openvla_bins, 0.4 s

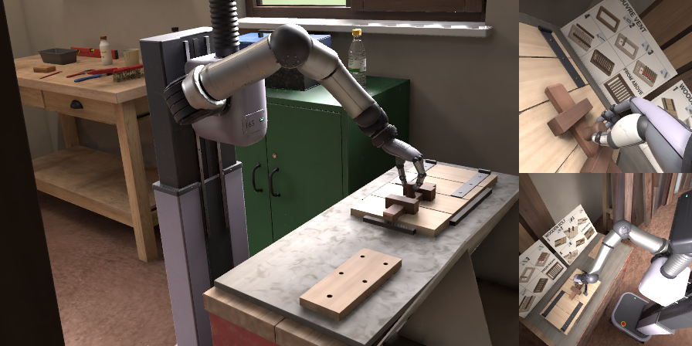R 367 22 1415, 13 94 32, 83 7 -55, 15, tips 10 27 106, 19 55 107, 2 55 107, -11 63 102. Base. Camera 648, -7 -93 -36

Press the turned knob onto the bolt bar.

127 132 129 128 128 128 2 128 128 128 128 128 128 128 128 128 128 128 128 128 128 128
